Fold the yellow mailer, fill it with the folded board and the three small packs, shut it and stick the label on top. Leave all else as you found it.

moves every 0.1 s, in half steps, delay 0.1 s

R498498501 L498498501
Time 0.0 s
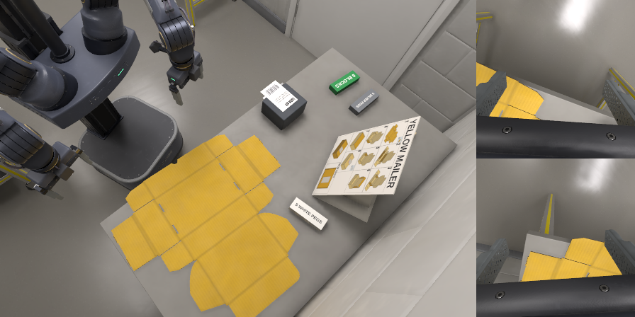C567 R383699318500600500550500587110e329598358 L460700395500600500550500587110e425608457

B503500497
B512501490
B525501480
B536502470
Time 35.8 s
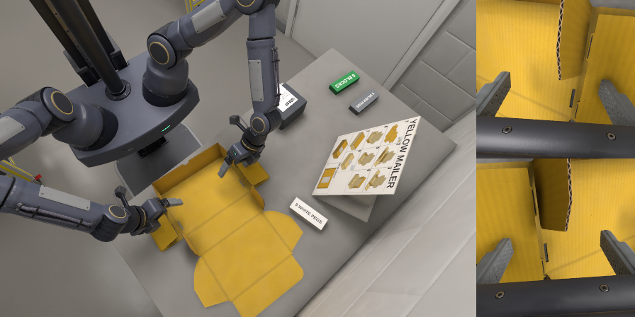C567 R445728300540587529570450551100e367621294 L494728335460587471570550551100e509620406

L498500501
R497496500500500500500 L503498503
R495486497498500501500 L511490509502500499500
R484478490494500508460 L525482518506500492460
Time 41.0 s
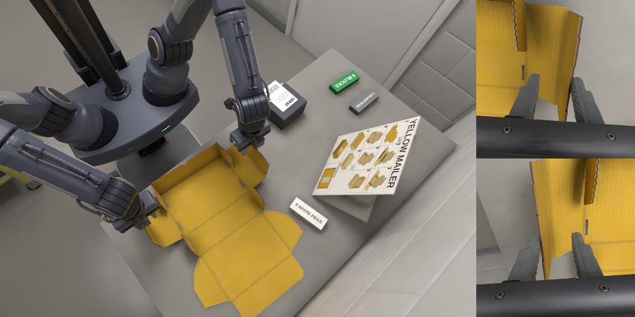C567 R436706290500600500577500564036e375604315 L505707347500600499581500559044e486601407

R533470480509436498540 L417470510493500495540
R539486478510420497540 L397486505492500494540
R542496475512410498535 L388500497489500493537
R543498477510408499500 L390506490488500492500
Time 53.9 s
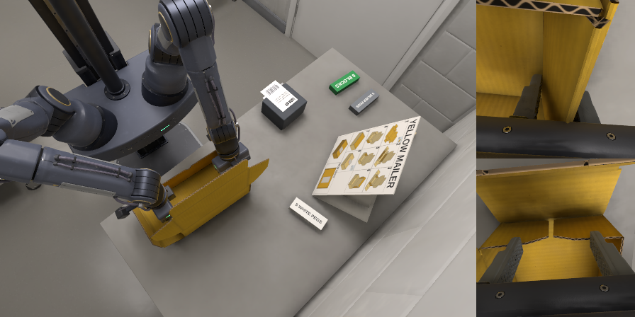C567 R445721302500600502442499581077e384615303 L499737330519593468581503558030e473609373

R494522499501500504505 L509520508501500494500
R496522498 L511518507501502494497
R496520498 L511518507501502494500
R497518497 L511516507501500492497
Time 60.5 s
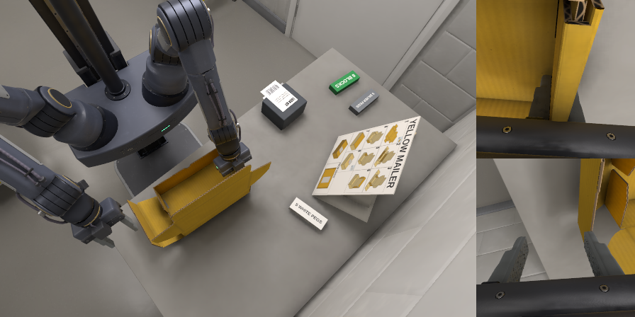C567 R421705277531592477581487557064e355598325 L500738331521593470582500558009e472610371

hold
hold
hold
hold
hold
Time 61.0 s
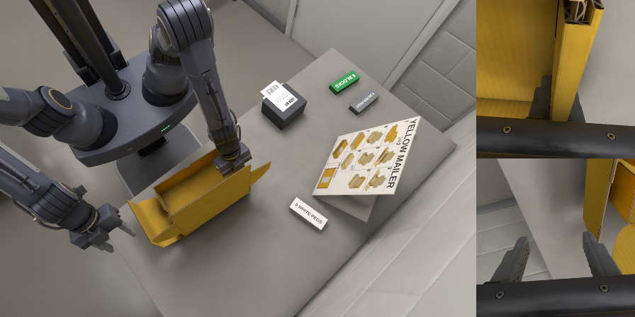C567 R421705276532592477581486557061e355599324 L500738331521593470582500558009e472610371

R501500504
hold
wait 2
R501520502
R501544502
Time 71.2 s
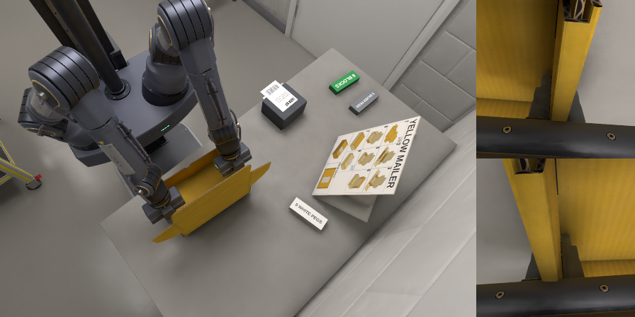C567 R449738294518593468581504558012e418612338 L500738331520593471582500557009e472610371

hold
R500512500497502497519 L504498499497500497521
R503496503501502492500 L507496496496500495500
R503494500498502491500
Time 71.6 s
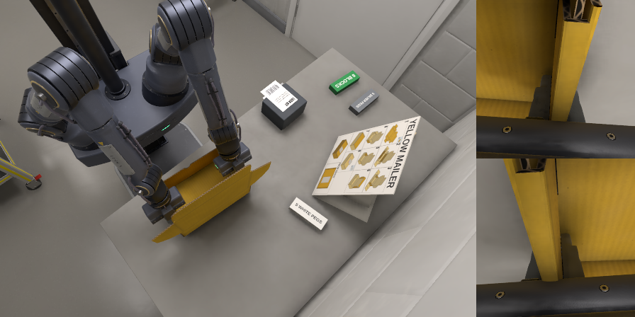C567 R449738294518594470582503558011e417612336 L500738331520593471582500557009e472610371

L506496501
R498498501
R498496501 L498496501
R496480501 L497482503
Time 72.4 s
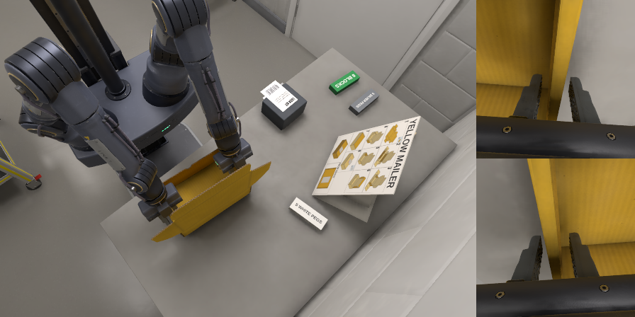C567 R449728295521593469582500557031e408605339 L501729331522593469582500557030e469604379

R451408481501486504500 L484418553510526502500
R424432465504480507500 L480444582517544502500
R402464457505474509500 L481474605521556503500
R387484451504472507500 L485488614521558503500
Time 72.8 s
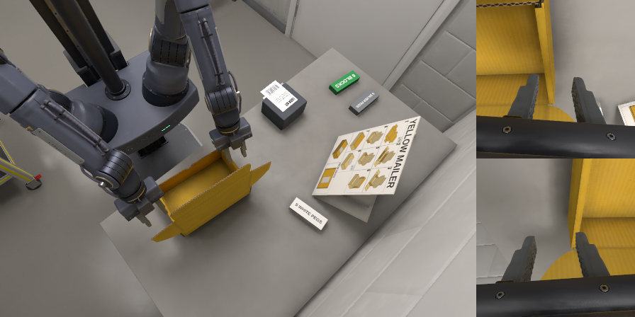C567 R439709291522594473576501565045e382596335 L497711342515595472592498540044e470595404

R382496452504472507500 L493494610519552505500
R379500452505472509500 L496496586515538503500
R377502449505470509500 L500498560510526502500
R381502451505470509500 L500500528506512501500
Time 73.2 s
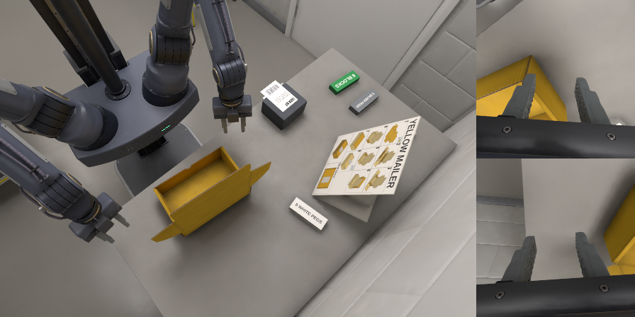C567 R414707280521596481560503580045e360596330 L496709364504598481600497504044e473595425

R377502452505472509500
R377502452504472507500
R376504455502472509500
R376504455502474509500
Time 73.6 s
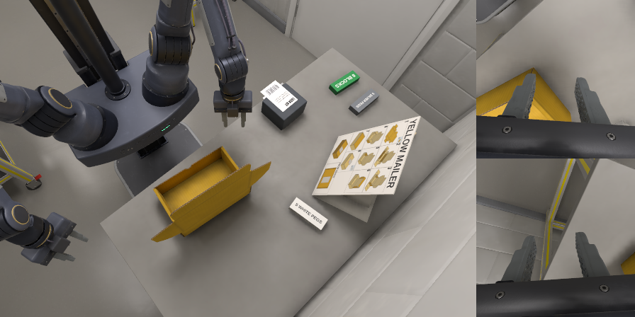C567 R388707270519597489542502591045e351598329 L496709368502599483600497498044e473595427

R378504456502478506500
R385506456502484506500
R392506458501490504500
R419504469500494503500
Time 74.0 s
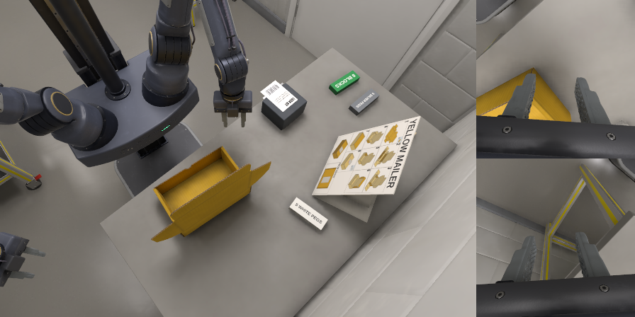C567 R362708260516598493527502596045e348600323 L496709367502599483600497498044e473595427

R446502480
R475500489
hold
hold
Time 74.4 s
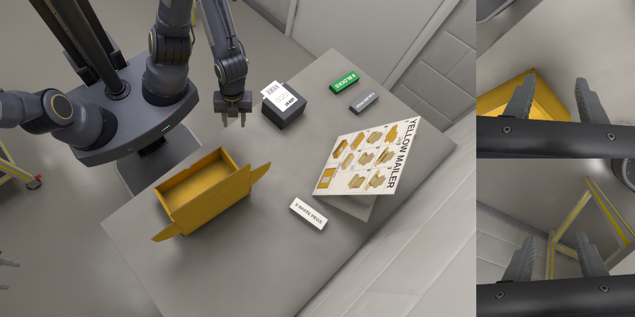C567 R349709254515599494524502597045e347603319 L496709367502599483600497498044e473595427

hold
hold
hold
L501498504
hold
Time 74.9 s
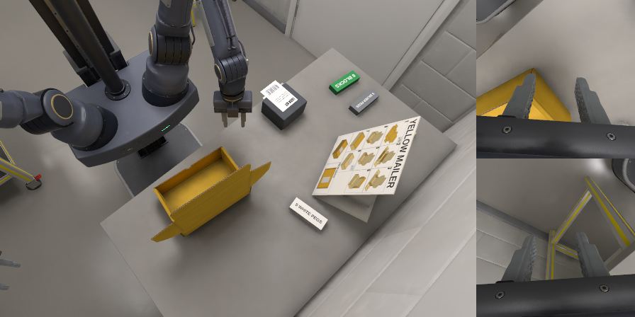C567 R349709254515599494524502597045e347603319 L496709367502599483600497498044e473595427

hold
L500500503
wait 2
R500494503 L498494504
R500482503e503482497 L500482503e498482501
R497464503e503466497 L500466503e500464497
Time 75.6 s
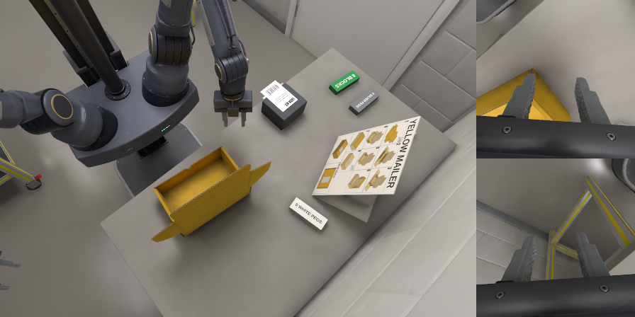C567 R349709254515599494524502597045e347602319 L496709368502599483600497498044e472594428

R498452501e502456499 L500452500e500456500
R500446503e501454504 L498446501e496456508
R500450503e500456503 L500450503e497458505
R500456503e500460500 L500456503e500458500
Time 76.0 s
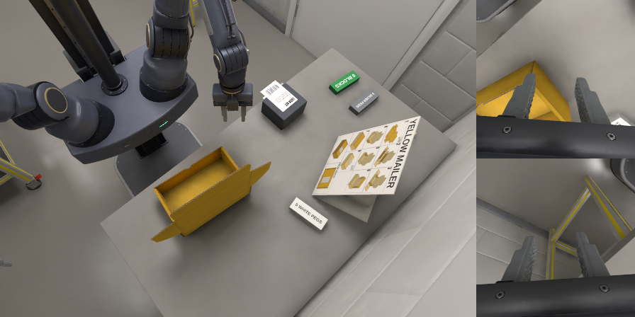C567 R349700254515599494524502597045e347594320 L496700368502599483600497498044e472587429

R498460501e500460497 L500460503e502458496
R498470501e501462492 L500472503e504458486
R500486503
hold
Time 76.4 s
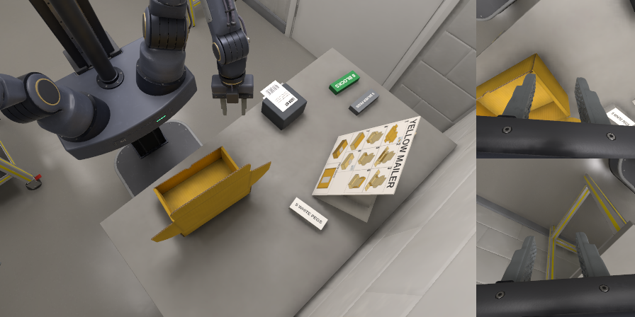C567 R349691254515599494524502597045e347585319 L496691368502599483600497498044e472578428

R500500503
hold
hold
B500501500
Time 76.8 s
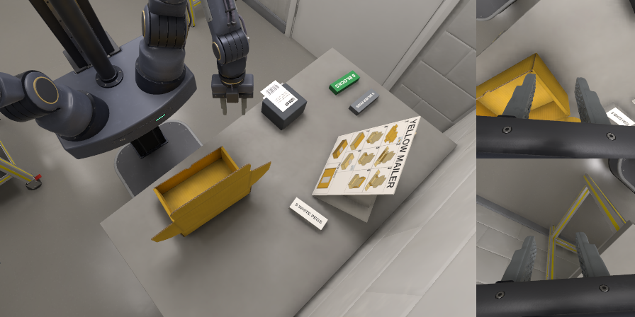C567 R349691254515599494524502597045e347585319 L496691368502599483600497498044e472577427

B501507499
B502517498
B504529497
B506540496
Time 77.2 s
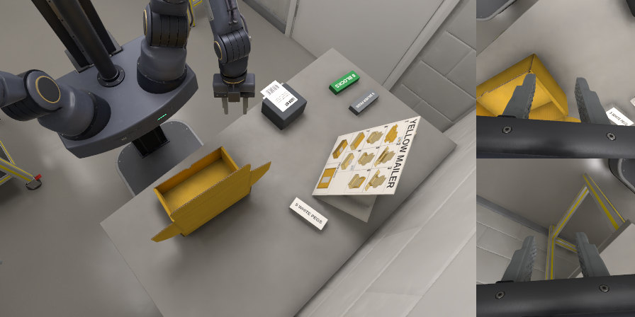C567 R352692256515599494525502597045e353585323 L499691370503599483600497498044e478577430

B507550495
B508557495
B508561495
B509565494
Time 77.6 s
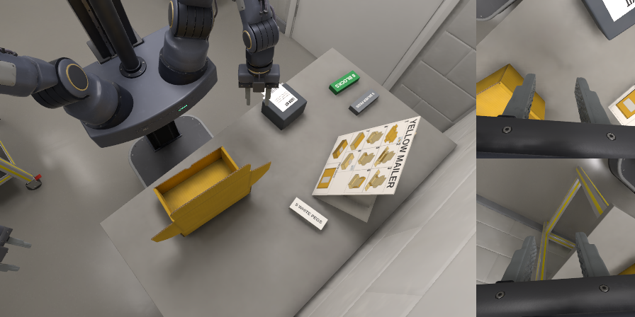C567 R368691266515599494526502597045e367585331 L517691378502599483600497497044e494577437

B509566493
B509565493
B508560494
B507553495
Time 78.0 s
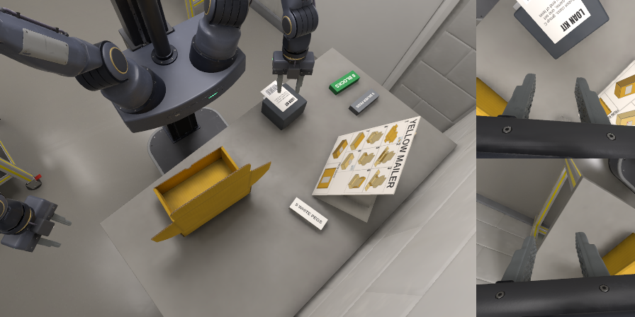C567 R390691280515599493528502596045e390585345 L541691389502599483600497495044e519577449

B506546496
B505537497
B504526498
B502514499
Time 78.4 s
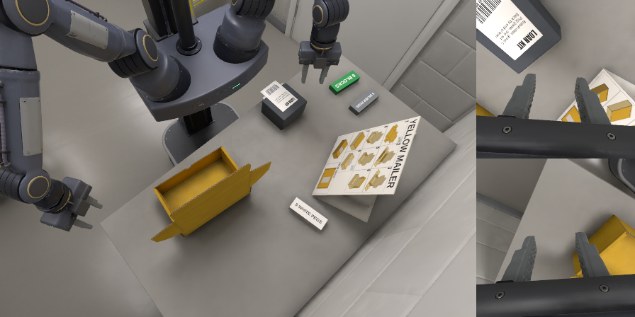C567 R407691290515599493529503596045e408585355 L559691397501599483600498493044e538577457

hold
hold
hold
hold
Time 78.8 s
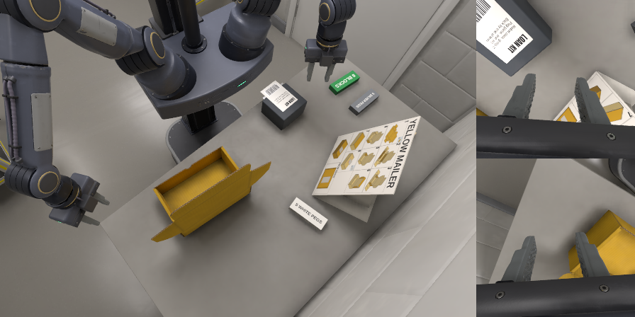C567 R409691292515599493529502596045e411585357 L561691398501599483600497493044e541577458

hold
R500498503 L517504499500504500536
L536508493500508500500
L565516487502516499500
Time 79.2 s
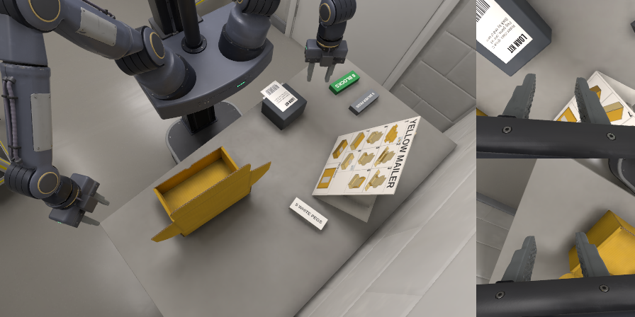C567 R409691292515599493529502596045e411585356 L563692398501599483600497492044e541577457

L590522483504522499500
L605528480504524499500
L610528479502526499500
L613528479502526499500
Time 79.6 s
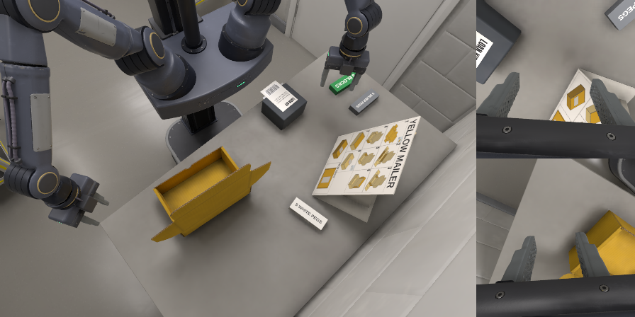C567 R409691292515599493529502596045e411585357 L584697393499599486597498475080e553582440

L611528477503526497500
L616530476503526497500
L611528477502526499500
L613528479502526499500
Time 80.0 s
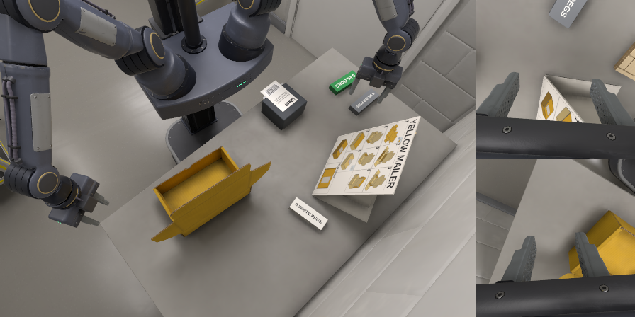C567 R409691292515599493529502596045e411585357 L608704388497599489590498457080e568594430

L613528476503526497500
L614528475503526497500
L610528476503526497500
L604526481503524497500
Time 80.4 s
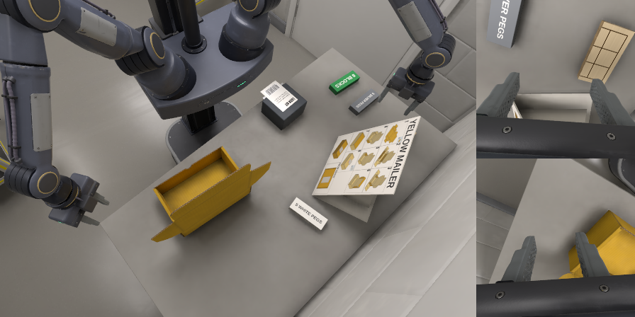C567 R409691292515599493529502596045e411585357 L630709383495600492581499442080e578608424

L594522482503522497500
L574516485500516497500
L552512488500512497500
L529504494
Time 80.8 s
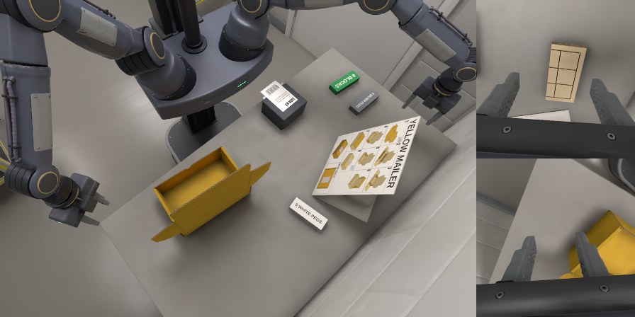C567 R409691292515599493529502596045e411585357 L650715379494600495571500429080e588631419

L512500498
hold
hold
L498498501500500500500
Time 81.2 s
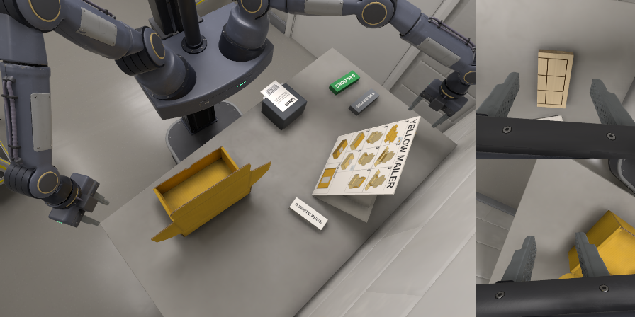C567 R409691292515599493529502596045e411585357 L654716378495600495569500428080e590638417

hold
L496502498
L491510495
L481524487
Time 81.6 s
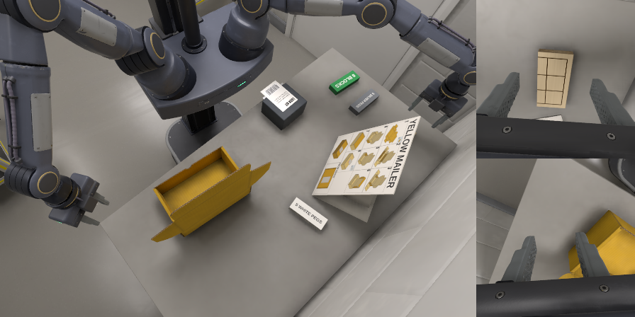C567 R409691292515599493529502596045e411585357 L653716378495600495569500428080e590638417

L472540476
L466554469
L466560469
L472560476
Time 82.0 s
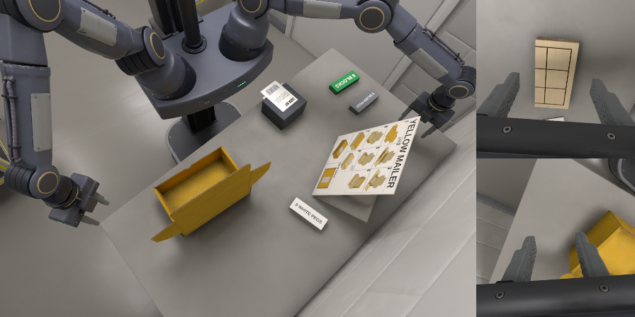C567 R409691292515599493529502596045e411585357 L648726372495600495569500428080e589639414

L480556485
L491546495
L497534500
L501520502
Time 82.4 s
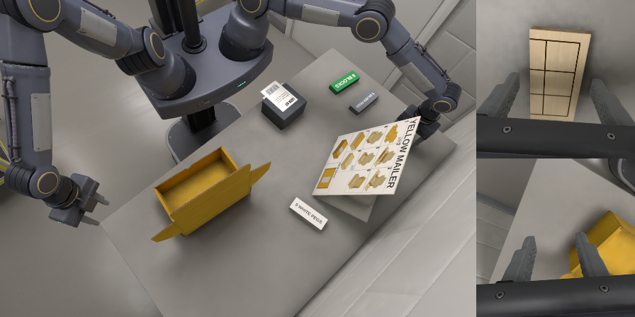C567 R409691292515599493529502596045e411585357 L644737369495600495569500428080e588644411

L498508501
hold
hold
L498498501500500500495
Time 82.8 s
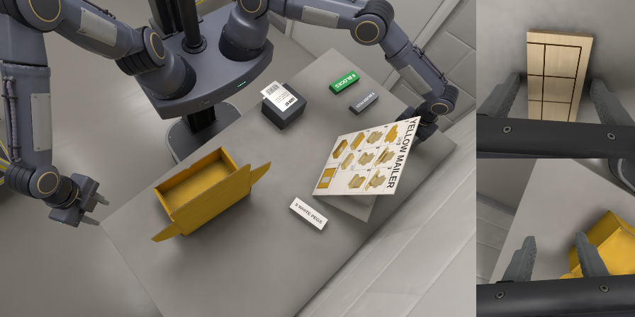C567 R409691292515599493529502596045e411585357 L644739369495600495569500428080e588647411

hold
hold
hold
L500498503500500500495
hold
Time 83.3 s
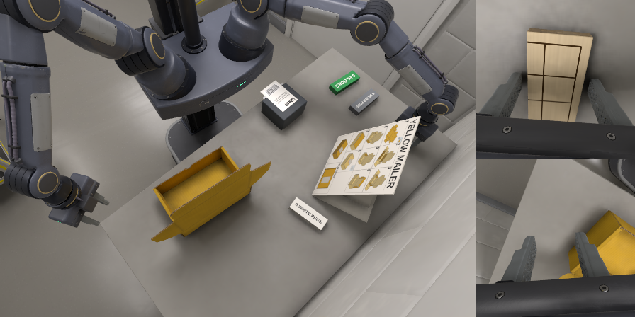C567 R409691292515599493529502596045e411585357 L644739369495600495569500428070e588647411

L498500501500500500495
hold
L498498501500500500495
hold
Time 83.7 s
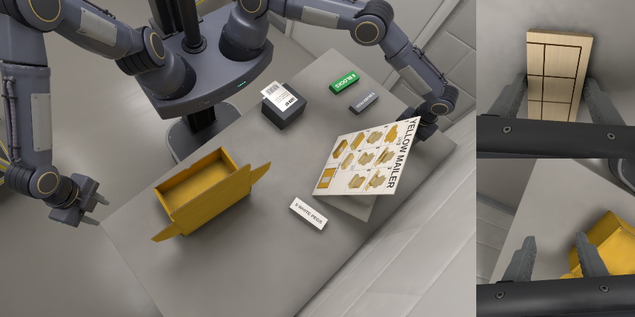C567 R409691292515599493529502596045e411585357 L644740369495600495569500428060e588647411

L500498503499500498495
hold
L498498501500500500495
hold
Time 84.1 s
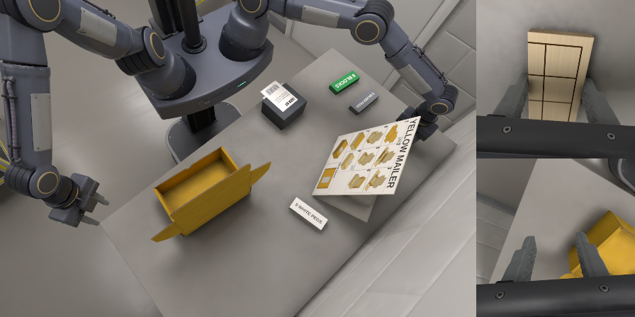C567 R409691292515599493529502596045e411585357 L644739369495600495569500428058e588646411

hold
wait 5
L498486501
L497472503
L491454508500498500500
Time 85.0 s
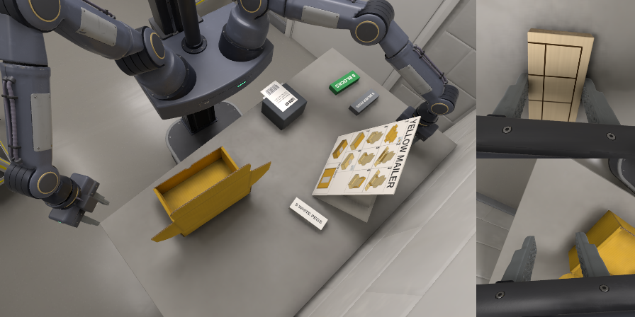C567 R409691292515599493529502596045e411585357 L644739369495600495569500428057e588646411

L479442515500496500500
L455440530500494500500e477400516
L429444546500490500500
L410448557500486500500
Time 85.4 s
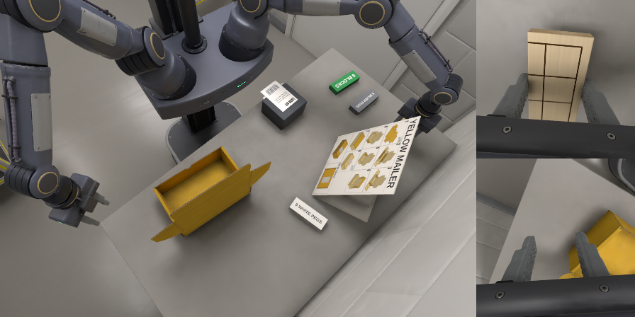C567 R409691292515599493529502596045e411585357 L640728372495600495571500429057e586631414

L402452561500486503500
L398456562500486503500
L397458557501484502500
L390462540501480502500
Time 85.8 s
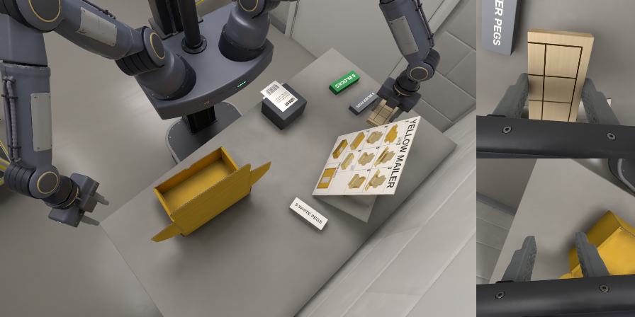C567 R409691292515599493529502596045e411585357 L620718384496600494578499437057e576606423

L388466515501476502500
L386472488501472502500
L383476470501468502500e432458481
L381478461501466502500e429464474
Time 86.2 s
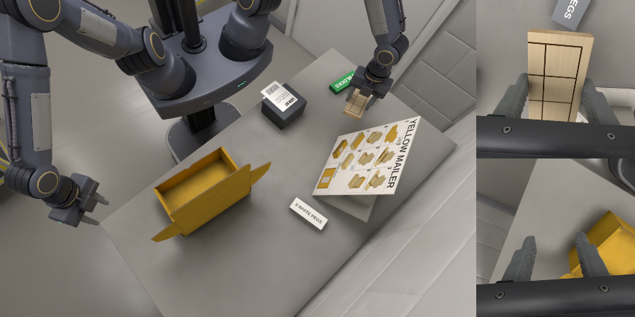C567 R409691292515599493529502596045e411585357 L596711388497600493588499452057e563592427

L380478459500464500500e427468475
L383478460500464500500e428472479
L383478460498464501500e425476479
L383478460500466503500
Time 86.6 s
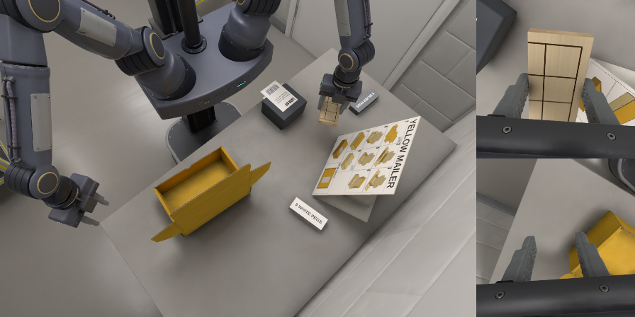C567 R409691292515599493529502596045e411585357 L571706379499600493597499477057e547584422

L381478461501466502500
L384478461500464500500
L383480460500464500500
L383484454498466501500
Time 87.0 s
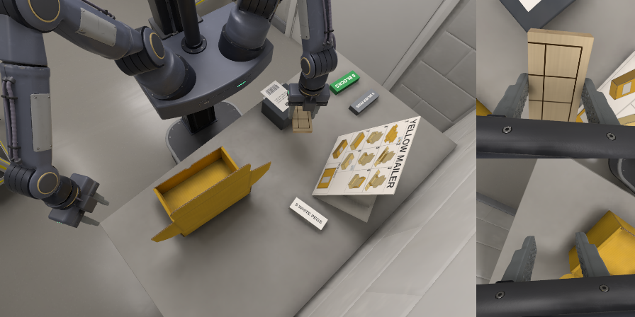C567 R409691292515599493529502596045e411585357 L545702370501600493600500503057e529580418

L388490450498468501500
L388494447500468503500
L390498443500468503500e406524469
L390500440498468501500e405530470
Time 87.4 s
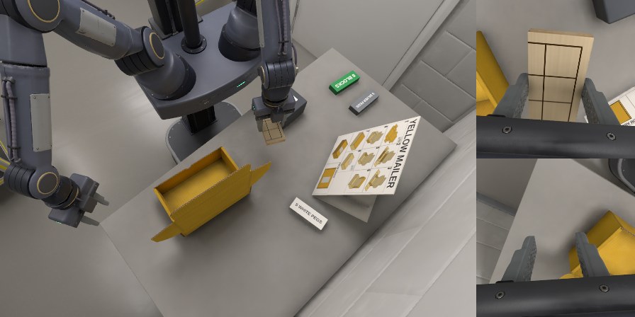C567 R409691292515599493529502596045e411585357 L518699357502600494595500530057e505583411

L389502439500468500500
L396506441500472500500
L398510437498476501500
L404520429498482501500
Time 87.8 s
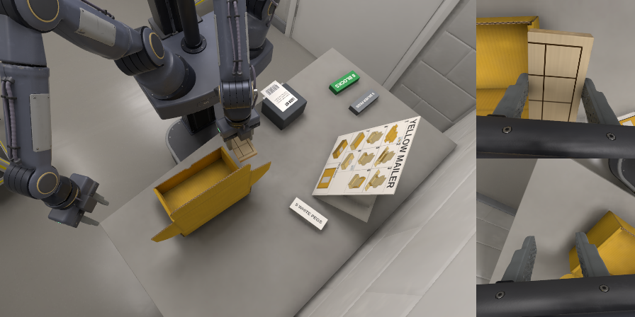C567 R409691292515599493529502596045e411585357 L497700345504600495587499549057e490589407

L413532424498490501500
L423540423
L434538427
L451530444498500501500
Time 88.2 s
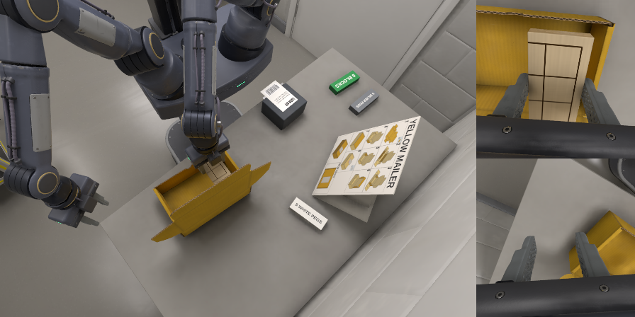C567 R409691292515599493529502596045e411585357 L478707329504600495583499556057e479604396

L471518465
L486508483
hold
hold
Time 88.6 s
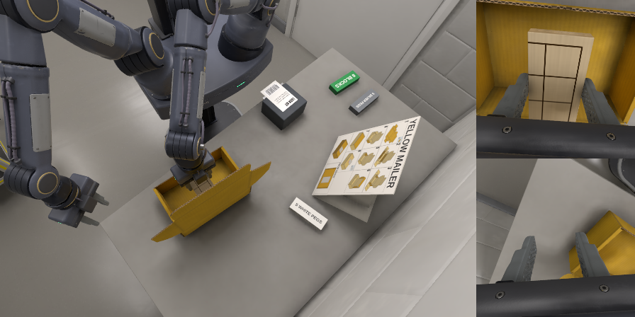C567 R409691292515599493529502596045e411585357 L470712320504600495582500557057e476613390

hold
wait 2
L504496502
hold
hold
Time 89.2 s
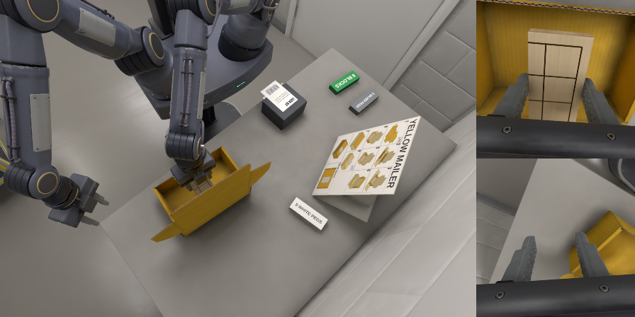C567 R409691292515599493529502596045e411585357 L470712320504600494583500556057e476613390

hold
L504510499
L506522495
L508544494e493534482
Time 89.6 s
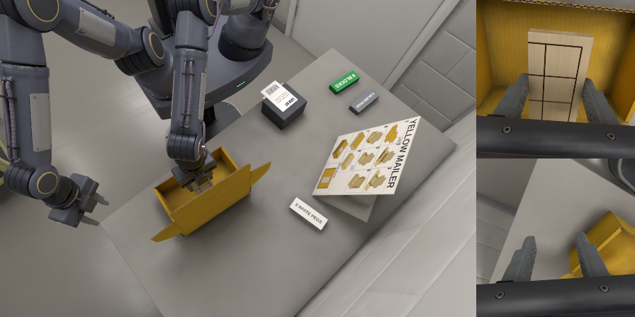C567 R409691292515599493529502596045e411585357 L471714319504600494582500557057e477615389

L506560495
L503574497
L500574500
L501566502
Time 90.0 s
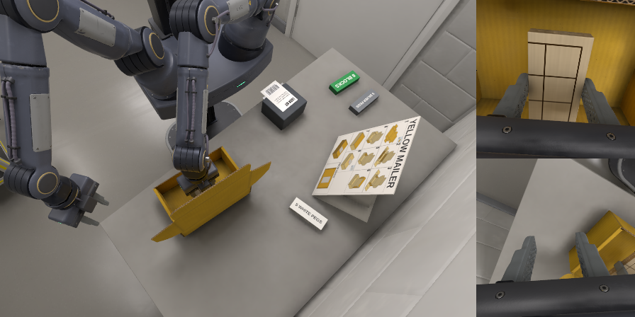C567 R409691292515599493529502596045e411585357 L471727317504600495582500557057e475622385

L500552503
L500532503
L501518502500500500511
hold
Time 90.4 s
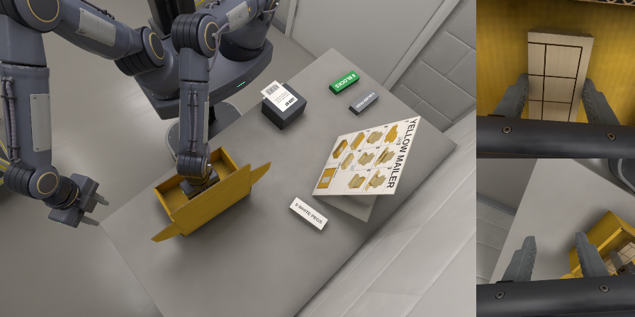C567 R409691292515599493529502596045e411585357 L471737317504600494583500556057e475629382

hold
L500496503
hold
hold
hold
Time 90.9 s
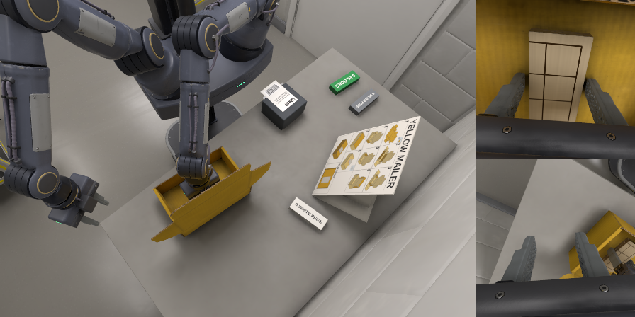C567 R409691292515599493529502596045e411585357 L471738317504600495583500556068e475630382

hold
L501486504
L501470504
L498444504
L498422507
